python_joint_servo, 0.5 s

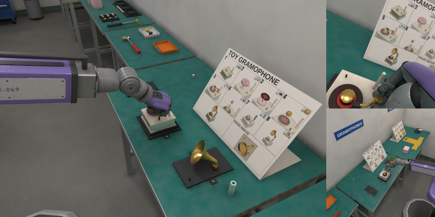R joints 2 76 32 8 -38 10, 665 16 95, 3 22 -97, 98 -21 -2, 7, tips 15 37 122, 23 61 123, 6 58 123, -8 30 68, -17 31 60. Torso joints 712. Base. Camera 375 -658 692, 33 71 -62, 91 -42 -1
arm.servo_j([0.042, 1.328, 0.032, 0.132, -0.672, 0.168])
arm.gripper.move(0.007)
arm.move_thumb(0.015, 0.037, 0.122)
arm.move_index(0.023, 0.061, 0.123)
arm.move_middle(0.006, 0.058, 0.123)
arm.move_ring(-0.008, 0.030, 0.068)
arm.move_little(-0.017, 0.031, 0.060)
torso.move(0.712)
base.move(0.000, 0.000, 0.000)

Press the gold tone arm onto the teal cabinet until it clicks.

arm.servo_j([0.044, 1.328, 0.032, 0.134, -0.672, 0.165])
arm.gripper.move(0.000)
arm.move_thumb(0.015, 0.042, 0.120)
arm.move_index(0.022, 0.059, 0.122)
arm.move_middle(0.006, 0.054, 0.122)
arm.move_ring(-0.009, 0.029, 0.068)
arm.move_little(-0.016, 0.031, 0.062)
